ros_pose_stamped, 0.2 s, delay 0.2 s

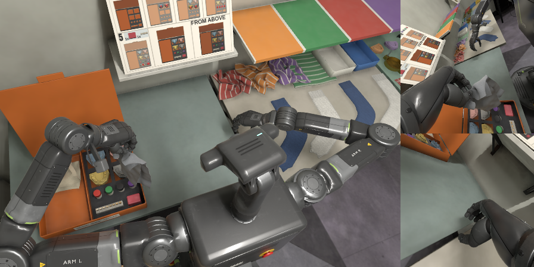R 375 -227 900, 8 7 -99, 75 65 11, 45, tips 15 17 125, 21 77 125, 4 77 125, -13 78 122, -28 79 109. L 310 239 1138, 2 -4 -100, -37 93 -5, 0, tips 16 -42 121, 21 -57 124, 4 -54 124, -12 -52 122, -28 -54 109. Base. Camera -114 215 1901, 46 -23 -86, -34 -94 7
right_pose: {position: {x: 0.3745, y: -0.2273, z: 0.8998}, orientation: {x: 0.416, y: 0.908, z: 0.049, w: 0.024}}
right_gripper: {position: 0.0453}
right_thumb: {thumb_x: 0.0147, thumb_y: 0.0169, thumb_z: 0.1247}
right_index: {index_x: 0.0207, index_y: 0.0773, index_z: 0.1253}
right_middle: {middle_x: 0.0038, middle_y: 0.0771, middle_z: 0.1255}
right_ring: {ring_x: -0.0127, ring_y: 0.0779, ring_z: 0.1217}
right_little: {little_x: -0.0275, little_y: 0.0793, little_z: 0.1088}
left_pose: {position: {x: 0.3102, y: 0.2394, z: 1.1381}, orientation: {x: -0.188, y: 0.982, z: -0.023, w: 0.006}}
left_gripper: {position: 0.0000}
left_thumb: {thumb_x: 0.0161, thumb_y: -0.0424, thumb_z: 0.1215}
left_index: {index_x: 0.0206, index_y: -0.0568, index_z: 0.1245}
left_middle: {middle_x: 0.0035, middle_y: -0.0539, middle_z: 0.1237}
left_ring: {ring_x: -0.0125, ring_y: -0.0521, ring_z: 0.1220}
left_little: {little_x: -0.0277, little_y: -0.0538, little_z: 0.1094}
base: {forward: 0.0000, left: 0.0000, turn_left: 0.000}

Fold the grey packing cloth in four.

right_pose: {position: {x: 0.3747, y: -0.2275, z: 0.8997}, orientation: {x: 0.416, y: 0.908, z: 0.049, w: 0.023}}
right_gripper: {position: 0.0451}
right_thumb: {thumb_x: 0.0148, thumb_y: 0.0166, thumb_z: 0.1247}
right_index: {index_x: 0.0207, index_y: 0.0773, index_z: 0.1252}
right_middle: {middle_x: 0.0038, middle_y: 0.0771, middle_z: 0.1254}
right_ring: {ring_x: -0.0127, ring_y: 0.0780, ring_z: 0.1217}
right_little: {little_x: -0.0275, little_y: 0.0794, little_z: 0.1088}
left_pose: {position: {x: 0.2787, y: 0.2662, z: 1.1308}, orientation: {x: -0.188, y: 0.982, z: -0.022, w: 0.005}}
left_thumb: {thumb_x: 0.0172, thumb_y: -0.0520, thumb_z: 0.1175}
left_index: {index_x: 0.0205, index_y: -0.0497, index_z: 0.1222}
left_middle: {middle_x: 0.0038, middle_y: -0.0518, middle_z: 0.1228}
left_little: {little_x: -0.0276, little_y: -0.0538, little_z: 0.1094}
base: {forward: 0.0001, left: 0.0000, turn_left: 0.000}
